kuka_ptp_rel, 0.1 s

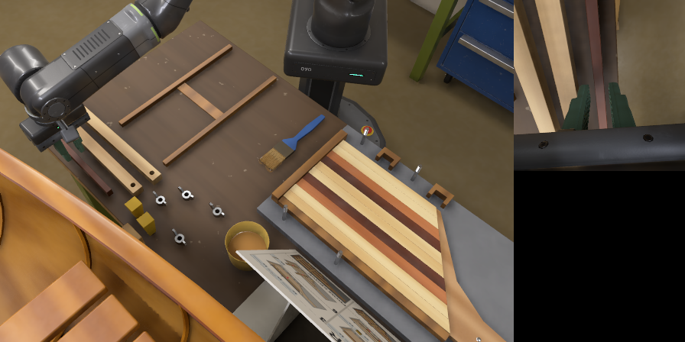R joints 42 68 35 0 78 -96, 553 -531 44, 0 1 -100, 80 -59 -1, 21. Torso joints 447. Base. Camera 1040 -97 846, -52 -6 -85, -14 99 2

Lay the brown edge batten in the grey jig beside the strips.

PTP_REL {A1 0.04, A2 0.08, A3 -0.13, A4 0.00, A5 0.04, A6 -0.04}
